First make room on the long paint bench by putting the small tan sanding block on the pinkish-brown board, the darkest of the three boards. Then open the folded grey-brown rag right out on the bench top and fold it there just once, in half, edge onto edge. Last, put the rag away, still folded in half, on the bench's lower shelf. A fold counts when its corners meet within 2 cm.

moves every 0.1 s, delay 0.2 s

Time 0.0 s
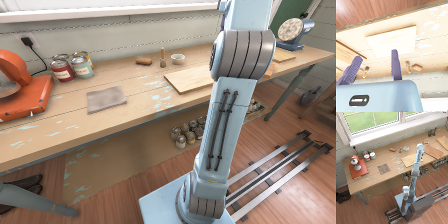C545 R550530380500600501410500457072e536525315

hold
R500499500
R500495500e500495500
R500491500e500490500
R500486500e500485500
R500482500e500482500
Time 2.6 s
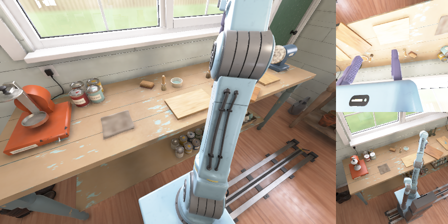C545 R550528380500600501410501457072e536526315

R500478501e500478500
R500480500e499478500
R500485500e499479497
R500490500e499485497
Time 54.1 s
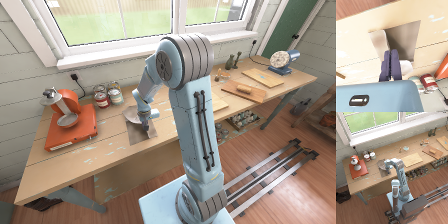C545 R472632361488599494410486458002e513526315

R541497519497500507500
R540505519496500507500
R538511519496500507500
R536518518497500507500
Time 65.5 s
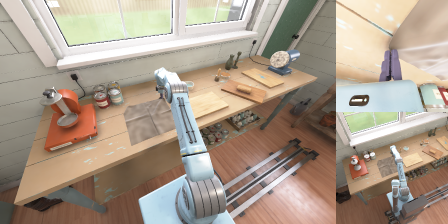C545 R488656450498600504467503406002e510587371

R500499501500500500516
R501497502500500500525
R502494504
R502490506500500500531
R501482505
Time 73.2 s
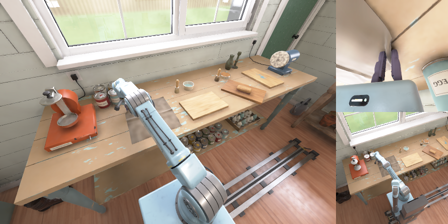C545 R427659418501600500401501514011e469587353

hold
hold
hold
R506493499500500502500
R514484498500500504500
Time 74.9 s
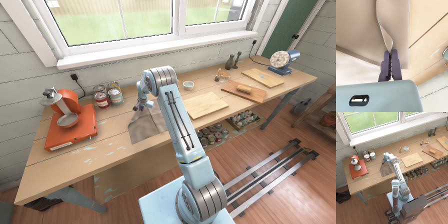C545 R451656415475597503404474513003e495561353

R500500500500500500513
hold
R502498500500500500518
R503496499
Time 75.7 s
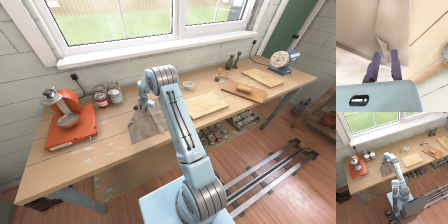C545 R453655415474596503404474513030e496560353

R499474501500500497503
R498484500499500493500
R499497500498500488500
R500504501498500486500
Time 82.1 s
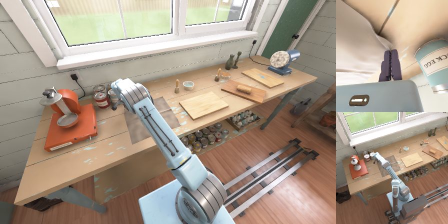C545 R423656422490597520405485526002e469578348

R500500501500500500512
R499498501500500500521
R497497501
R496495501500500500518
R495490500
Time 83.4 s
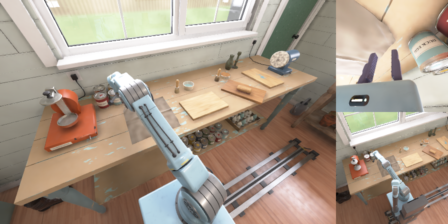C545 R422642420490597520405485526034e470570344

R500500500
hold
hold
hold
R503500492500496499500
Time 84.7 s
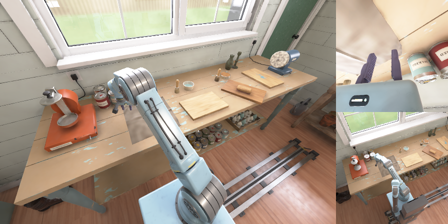C545 R428643401489598514401490491037e476556337

R511501466499482497503
R511501466498481497500
R510501467498482497500
R511501467499482497500
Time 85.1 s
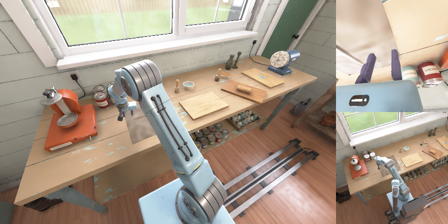C545 R433643386490599510407494465040e481548331

R511501466499482497500
R511501467498482497500
R511501467498482497500
R511501467499482497500
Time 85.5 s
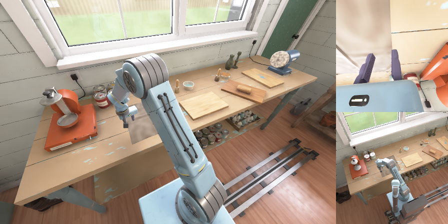C545 R438644370493600505422498438040e487540325

R511501466499482497500
R511501467498482497500
R512501467498482497503
R510501470499483497503
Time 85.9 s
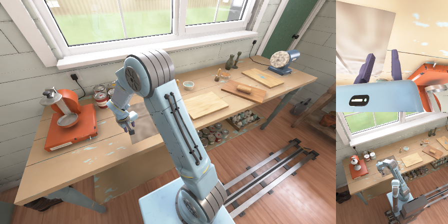C545 R443644355496600502441499419040e490535320

R508501473499485497500
R507501480499489498500
R505500487499493499500
R502500494
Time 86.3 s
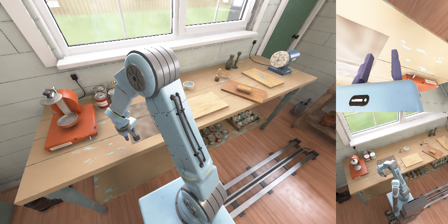C545 R447645345500600501459500409043e492533317

hold
hold
R500500500
R500502500
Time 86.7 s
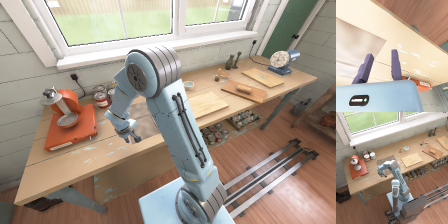C545 R447645342500600500463500407043e493532315

R500512500
R501522500501500500500
R501524500
R500522500
R500518500
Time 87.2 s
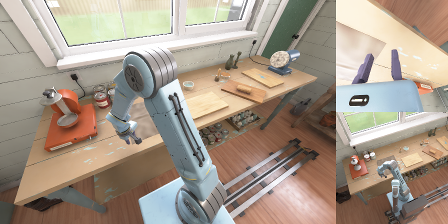C545 R448650343500600500463500407043e490534317

R500514500
R501507500
R500502500
R500500500
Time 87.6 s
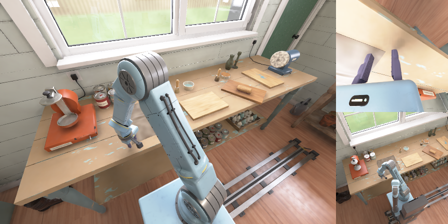C545 R448658343500600501463501407043e485538321

hold
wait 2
R500501500
R500502500
R500502500500500499500
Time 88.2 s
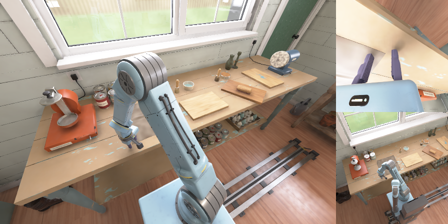C545 R448659343500600501463501407043e485539321

hold
R500501500
R500502500
hold
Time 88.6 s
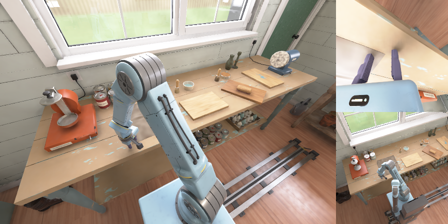C545 R448659343501600501463501407043e484539321

R500501500
R500501500
hold
R500501500
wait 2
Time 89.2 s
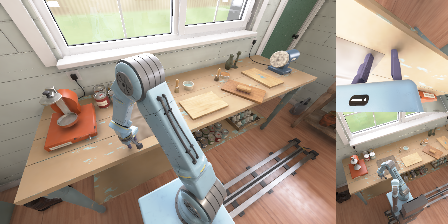C545 R448660343501600501463501407043e484539321

R503501507
R506501514500500500484
R507501518
R506501516
R504501510
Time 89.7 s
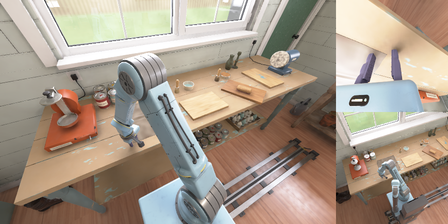C545 R449660346501600501463502407034e485540322

hold
hold
R500501500499500501486
hold
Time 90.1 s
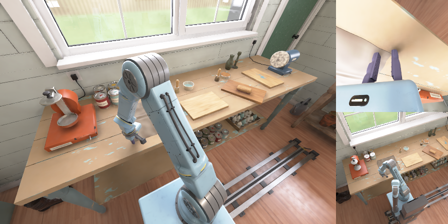C545 R451660350501600501463502407027e486540325

R500501500500500500500
hold
R499501499500500500487
hold
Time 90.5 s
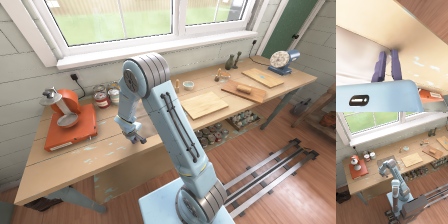C545 R451660350501600501463502407013e487540325

R499500499
R500500499
R500500499
hold
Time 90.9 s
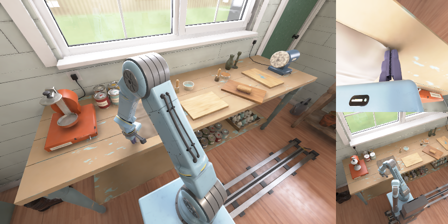C545 R451660350501600501463502407002e487540325

hold
R505489504499502501500
R510477508499505502500
R516467512498508503500
R519463513498511504500
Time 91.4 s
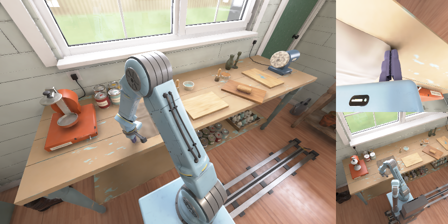C545 R453655352499600501460500409002e491537324

R522465514497514504500
R525469513496516504500
R526472513496517504500
R527474513496518504500
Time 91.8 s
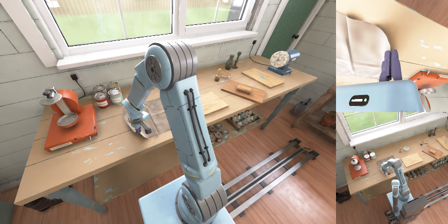C545 R461642357494600498445495417002e502531321

R526480513496518503500
R526485513495517503500
R526490512495517504500
R526493512495517504500
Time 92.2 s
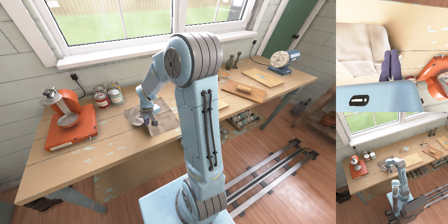C545 R474631363486599494424486437002e515526316

R526496513495518503500
R527499513495518502500
R527502513494517502500
R526505513493517503500
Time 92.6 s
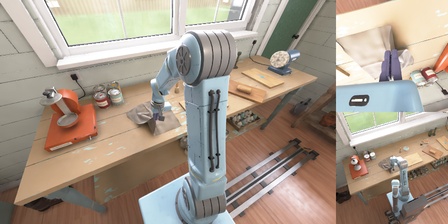C545 R484629368480598491412478457002e519526316

R526508513493517503500
R525511512494517502500
R526516512493517502500
R528522513492517502500
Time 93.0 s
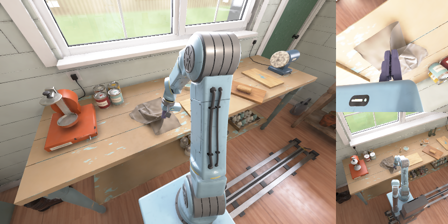C545 R496632374473595488405471487002e525528322

R528526513492516502500
R524526511493515502500
R520524509494513501500
R516522507496510501500
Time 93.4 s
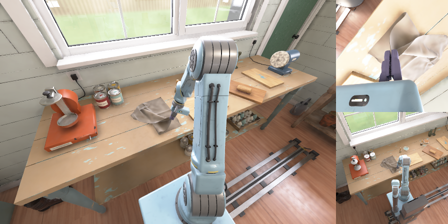C545 R507641378467593484406468510002e529533331

R513522506496508501500
R512522506496508500500
R510520505497507500500
R508515503498505500500
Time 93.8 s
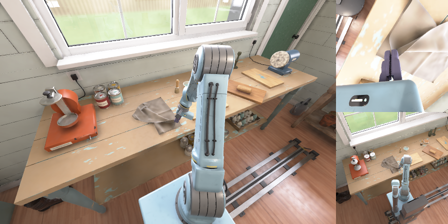C545 R513651382463591483409468526002e533539340

R505508502
hold
hold
hold
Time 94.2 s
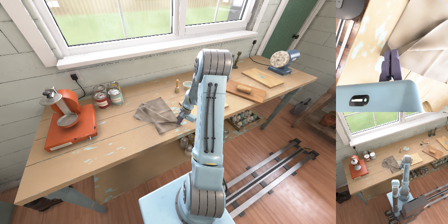C545 R516656383462591482411469533002e535544345

R501499500500500500516
R502498499500500500525
R504495498
R506490498500500500531
R505482499
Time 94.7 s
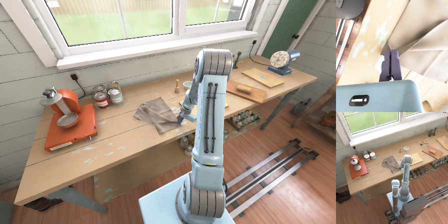C545 R517655383462591482411469532002e535543344

R501475500500500500528
R488475500501496499500
R474479501503492498500
R461489502504487497500
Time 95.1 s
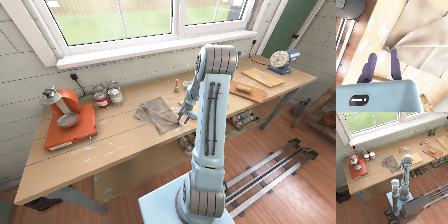C545 R518647382462591483410469532037e535539340

R455497502505484496500
R452502502506483495500
R451502502507484495500
R451502502507484496503
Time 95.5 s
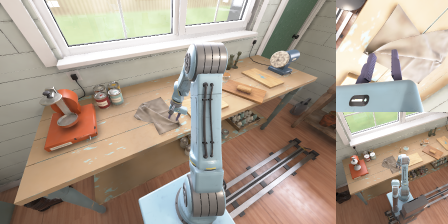C545 R498643383472594482404473508037e523537336

R452502502506484496500
R452502502506483495500
R451501503506483495500
R451501503506484496500
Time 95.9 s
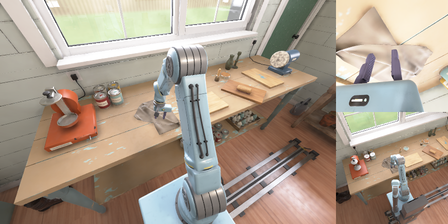C545 R480644384482597485403479485040e513538337

R452502502507484496500
R452502502507484496500
R451502502506484496503
R455501503506485496500
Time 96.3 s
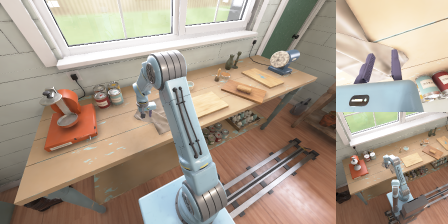C545 R456644385492599492410490457040e496544336

R460501502505486496500
R470501502504489497500
R480501502503493498500
R491500501
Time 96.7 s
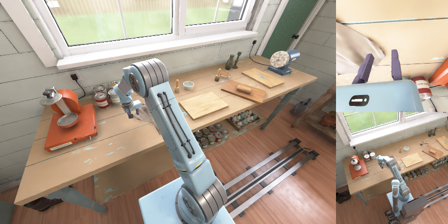C545 R440645386499600498420498440043e486548336

R497500500
hold
hold
R503507507500501500500
R505514515500502500500
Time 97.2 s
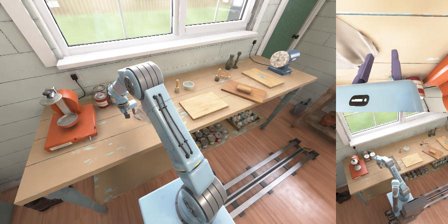C545 R436645386500600500422500437043e482550336

R507519520500503500500
R507519520501503500500
R505518516501503500500
R503516510
